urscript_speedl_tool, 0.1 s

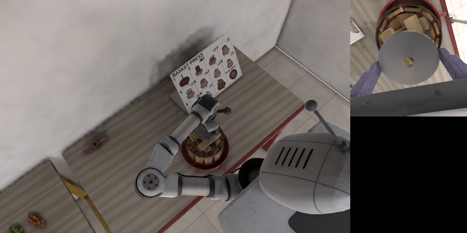R 53 1133 490, -1 100 0, 43 1 -90, 104. Base. Camera 2147, -7 90 44, 100 8 0

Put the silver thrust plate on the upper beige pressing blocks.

speedl(in_tool([0.000, 0.000, 0.020, 0.00, 0.00, 0.00]), a=5)
rq_move(38)
set_base([0.000, 0.000, 0.00])
